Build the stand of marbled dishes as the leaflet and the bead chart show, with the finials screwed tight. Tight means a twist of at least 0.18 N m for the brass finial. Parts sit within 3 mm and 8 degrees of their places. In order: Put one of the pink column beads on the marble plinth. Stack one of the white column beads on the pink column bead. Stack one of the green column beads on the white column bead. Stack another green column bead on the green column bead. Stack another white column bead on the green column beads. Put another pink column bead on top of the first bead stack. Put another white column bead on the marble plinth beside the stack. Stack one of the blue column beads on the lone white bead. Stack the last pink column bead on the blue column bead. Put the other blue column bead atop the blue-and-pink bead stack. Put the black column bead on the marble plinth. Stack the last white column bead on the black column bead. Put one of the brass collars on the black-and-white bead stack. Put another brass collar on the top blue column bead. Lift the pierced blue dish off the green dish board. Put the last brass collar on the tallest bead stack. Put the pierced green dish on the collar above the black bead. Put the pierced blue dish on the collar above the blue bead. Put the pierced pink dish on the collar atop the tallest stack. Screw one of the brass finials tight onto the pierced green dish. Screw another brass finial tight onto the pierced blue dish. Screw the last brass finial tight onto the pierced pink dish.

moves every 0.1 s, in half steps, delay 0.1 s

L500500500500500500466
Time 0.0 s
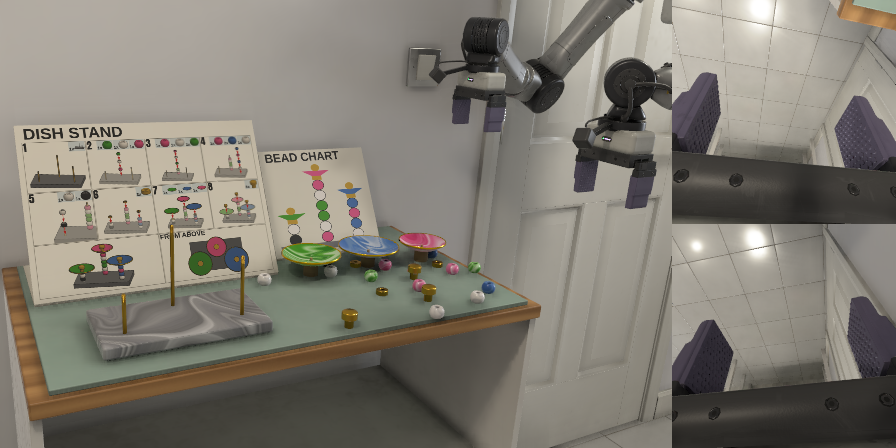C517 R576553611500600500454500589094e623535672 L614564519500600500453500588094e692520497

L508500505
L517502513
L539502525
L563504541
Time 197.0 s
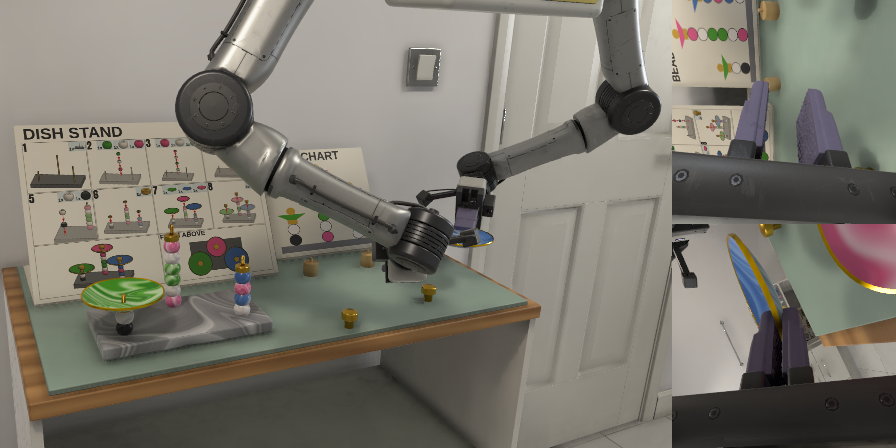C517 R567597570474544414513590542004e650535602 L532593520491546589505589455026e464535486

L595498561500512500500e560536536
L595498558500512500500e563534536
L588498553500512500500e559530534
L576500547500510500500e552524531
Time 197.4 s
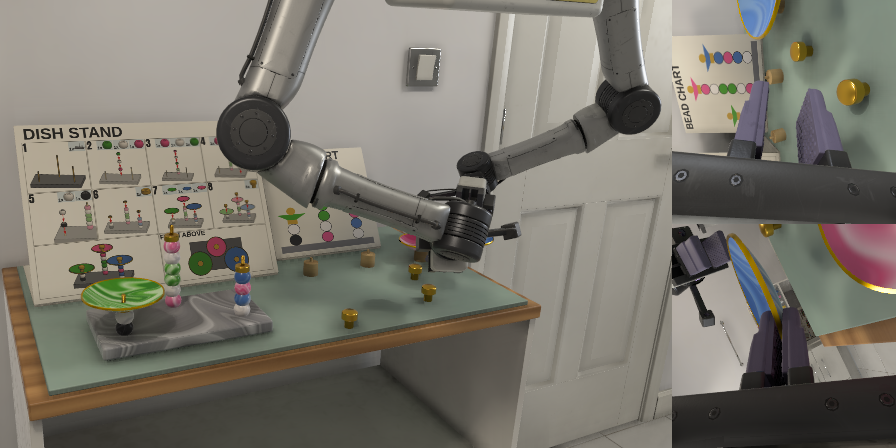C517 R567597570474544414513590542004e650534602 L552592532499545589502589455026e476542493

L553500533500508500500
L532500520
L513500509
L505500504
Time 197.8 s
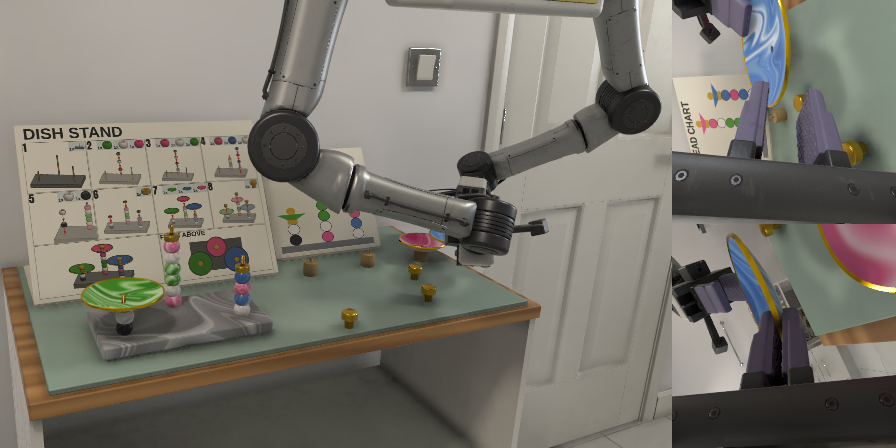C517 R567597570474544414513590542004e650535602 L564592540503545589499589455026e485546498

hold
hold
L500504507
L501510516
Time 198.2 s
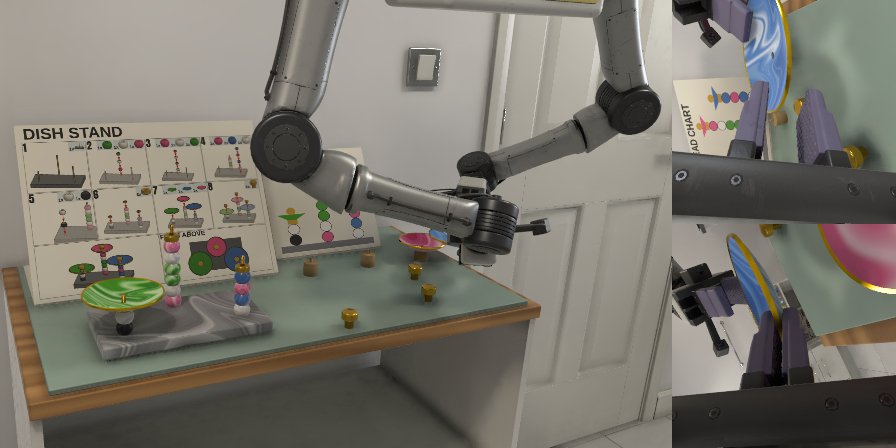C517 R567597570474544414513590542004e650535602 L564592540503545589499589455026e485546498

L501514528
L502516534
L502514529
L501510521
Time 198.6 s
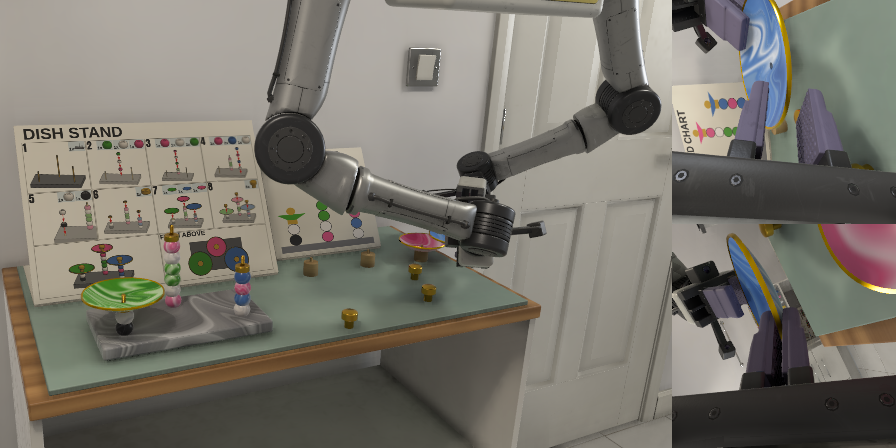C517 R567597570474544414513590542004e650535602 L565595546503545589499589455026e486547501

L501506509
hold
L500500500
L500500500500502500474
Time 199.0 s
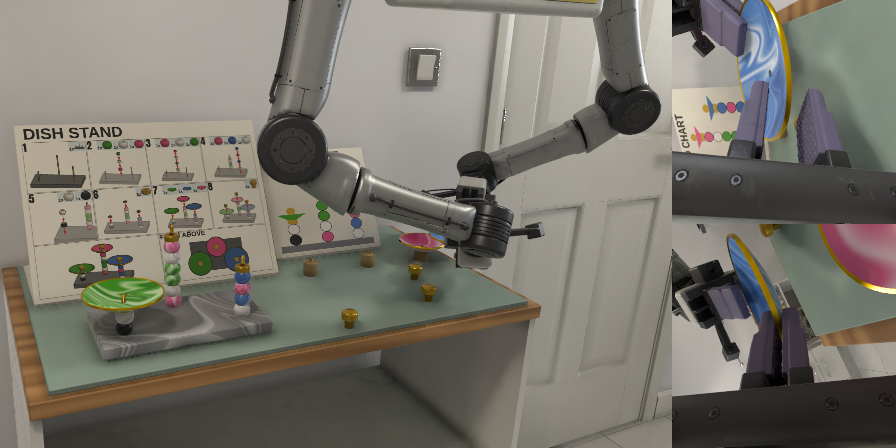C517 R567597570474544414513590542004e650535602 L565596548503545589499589455026e487547502

hold
hold
hold
hold
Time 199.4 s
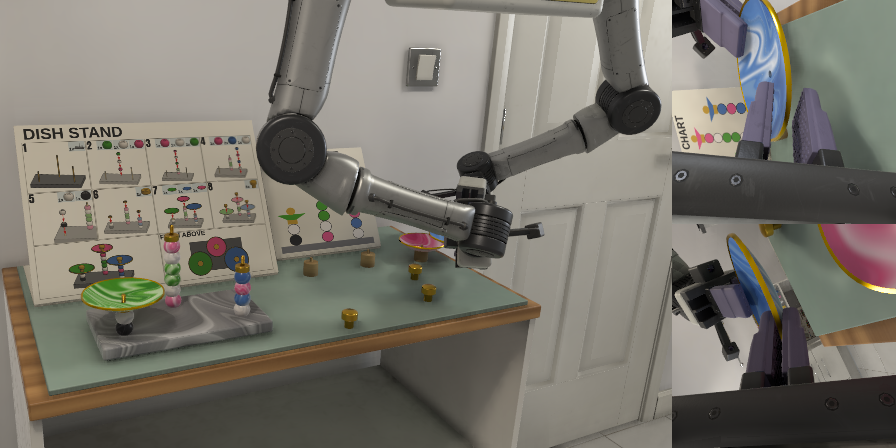C517 R567597570474544414513590542004e650535602 L565596548504545589499589455015e487547502

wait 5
R500500500499500498522
hold
hold
hold
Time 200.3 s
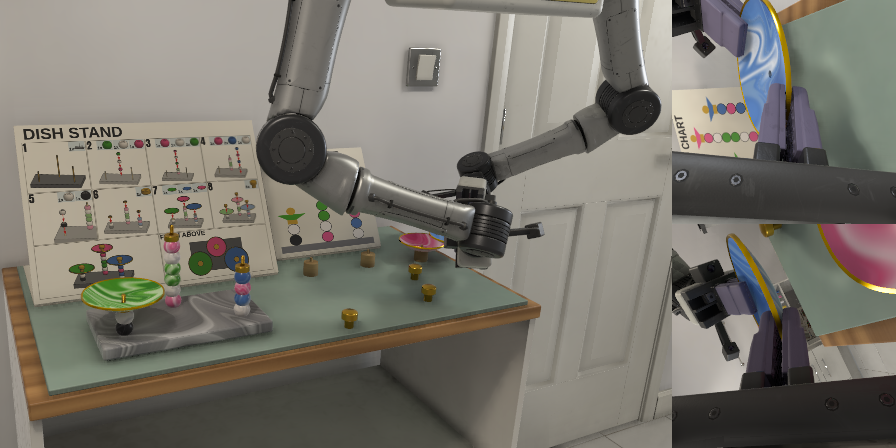C517 R567597570473543414513590541004e650535602 L565596548504545589499589455004e487547502

hold
hold
hold
hold
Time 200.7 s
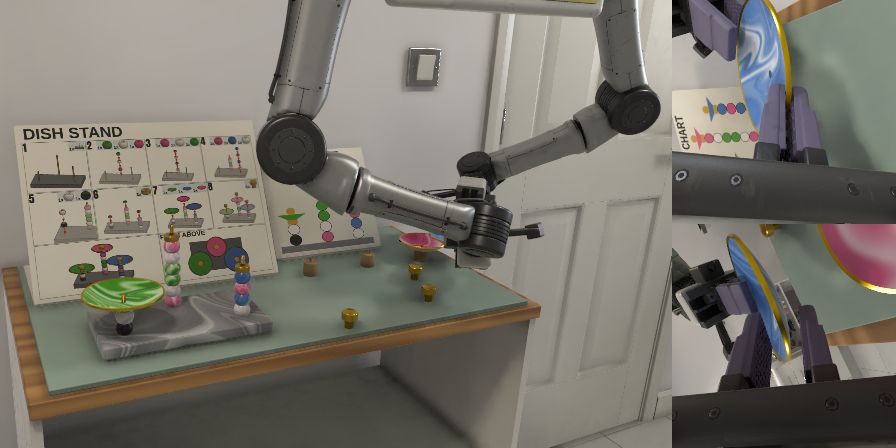C517 R567597570474543414513590541026e650535602 L565596548504545589499589455004e487547502

R500498504
R502494511
R512486523
R524476535
R542468537 L495498496
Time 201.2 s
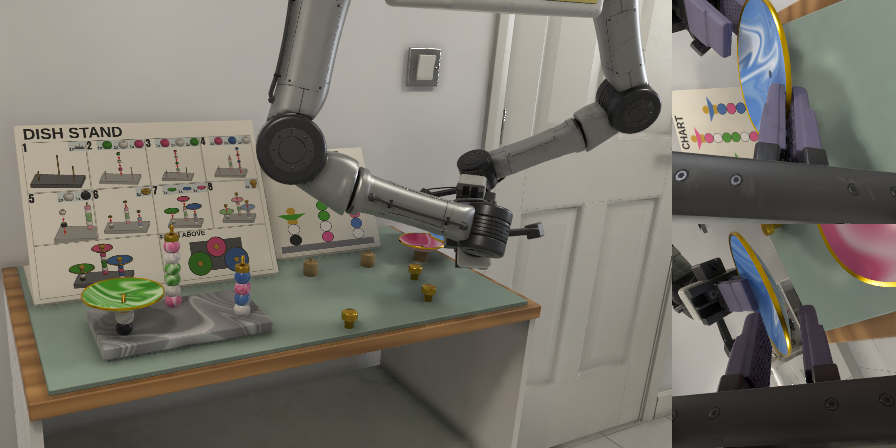C517 R568596572474543414513590541026e651534604 L565596548504545589499589455004e487547502

R563460533 L485496491
R573458525500500500500 L466492476e467490492
R565462521 L446488463
R547472515 L425484452
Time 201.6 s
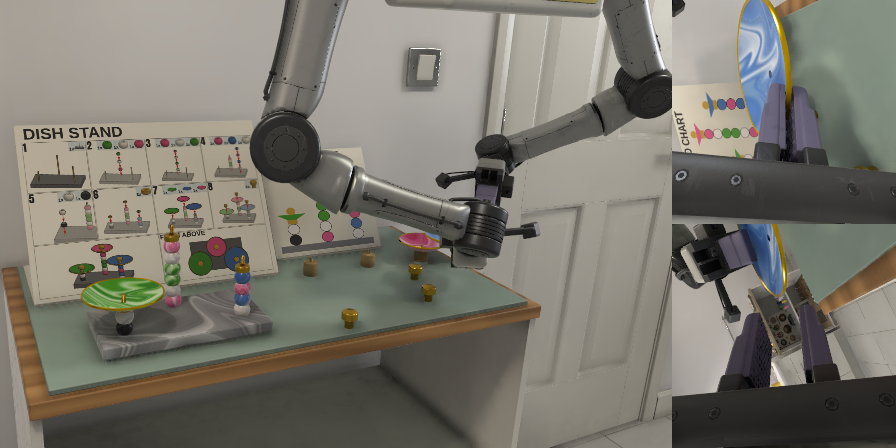C517 R580588579474544414513590542026e662525607 L562596546504545589499589455004e483546501

R532482510 L414482445
R519490507 L408480444e420462470
L407482442e421456472
L408482440e426452469
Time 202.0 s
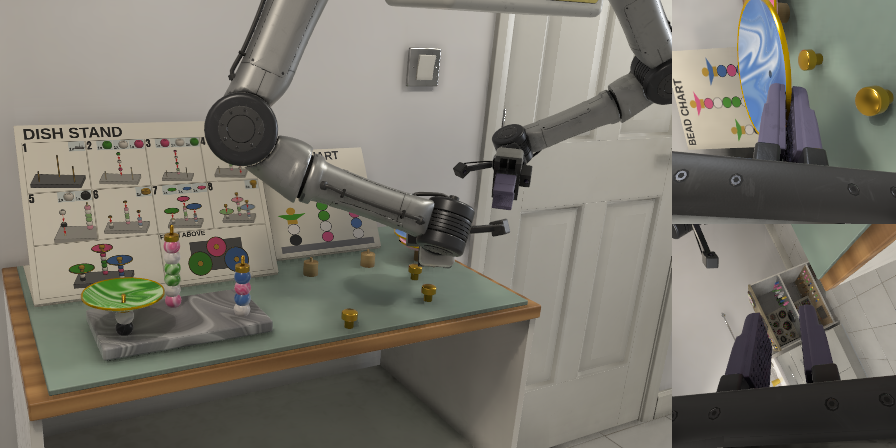C517 R588583582473544414513590542026e668519608 L545592535504545589499589455004e468539495

L407484435e429446466
L407484438e433444469
L408484440e437442471
L410482439e443440472
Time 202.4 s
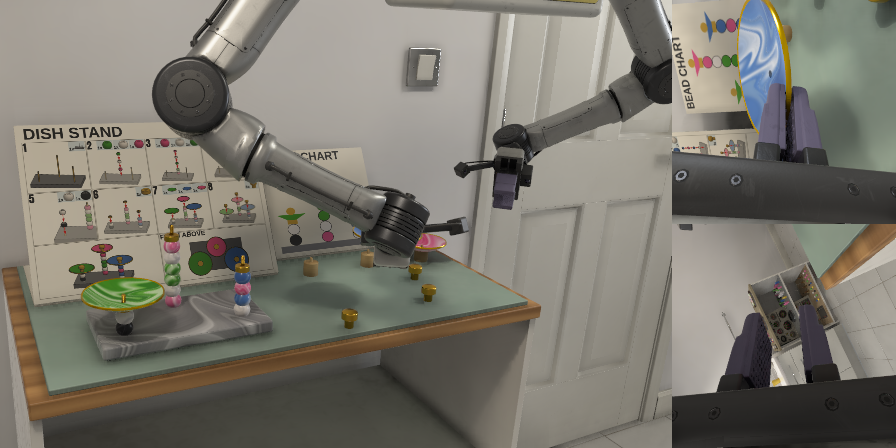C517 R588583582473544414513590542026e668519608 L525588522504545589499589455004e452528488

L410480436e446438475
L409480437e452432464
L405482439e457428458
L406482436
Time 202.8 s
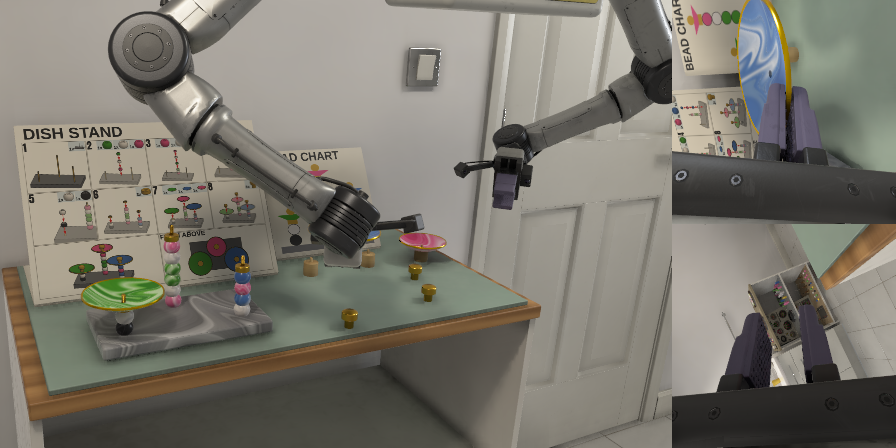C517 R588583582474544414513590542026e668519608 L506584509504545589499589455004e441515482

L409482437
L411480440
L409480441
L413486444
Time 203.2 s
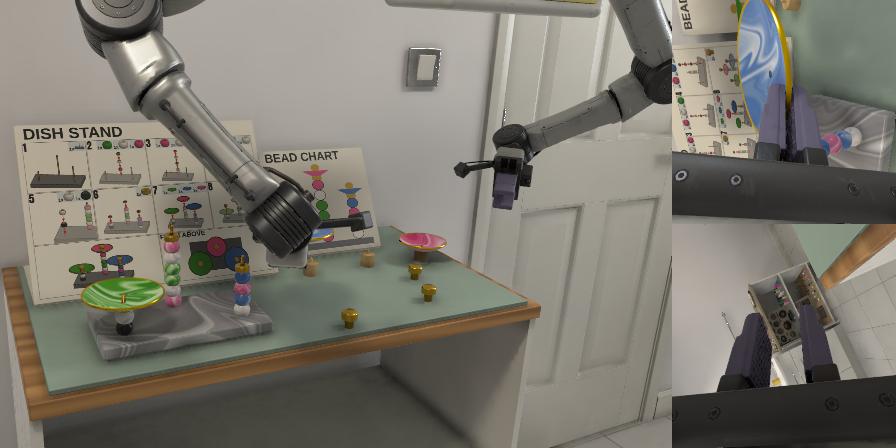C517 R588583582474544414513590542026e668519608 L487580496504545589499589455004e433501476

L422494447e491464482
L443506462
L470518479
L491520494
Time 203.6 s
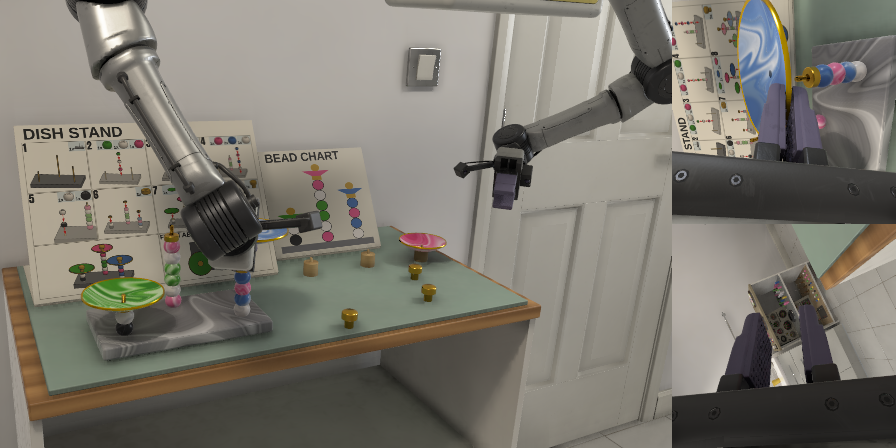C517 R588583582474544414513590541026e668519609 L471579485504545589499589455004e431493473

L500512500
hold
L500500500
hold
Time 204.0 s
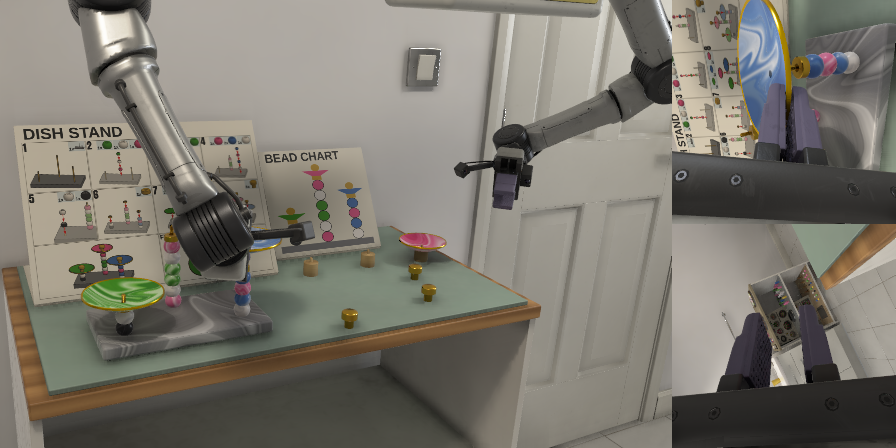C517 R588583582474544414513590542026e668519608 L470582485504545589499589455004e432495473

hold
L502508503503500498500
L505518504
L504520502503500498500
L502518499
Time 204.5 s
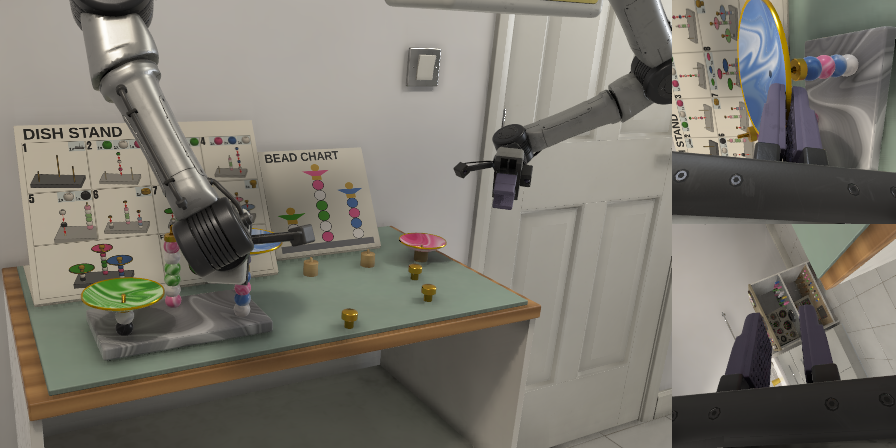C517 R588583582474544414513590542026e668519608 L470583485505543590500590457004e432497473

L500516500
L500518500
L500516500
L500512500
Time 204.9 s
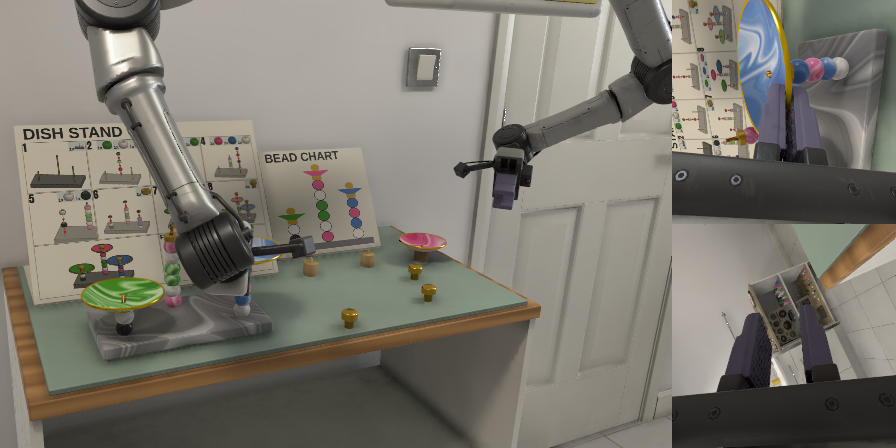C517 R588583582474544414513590542026e668519609 L471587485505543590500590457004e434500474

L500506500
hold
hold
L500500500500500500522
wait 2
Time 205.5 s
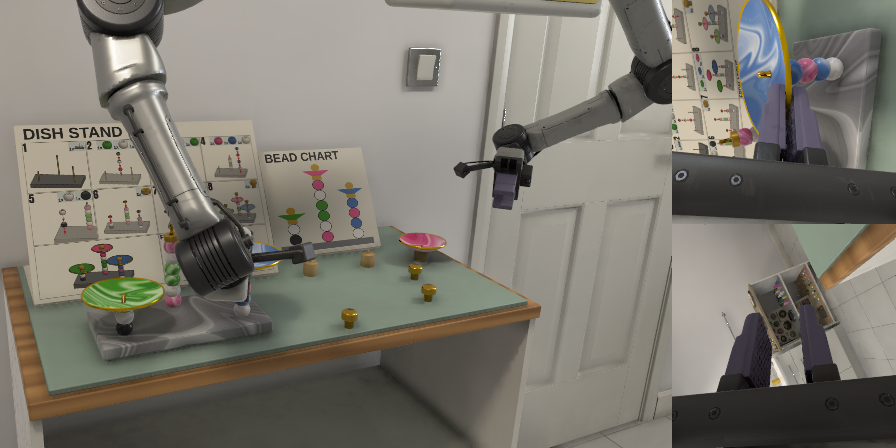C517 R588583582474544414513590542026e668519609 L471589485505543590500590457004e435502474

hold
hold
hold
hold
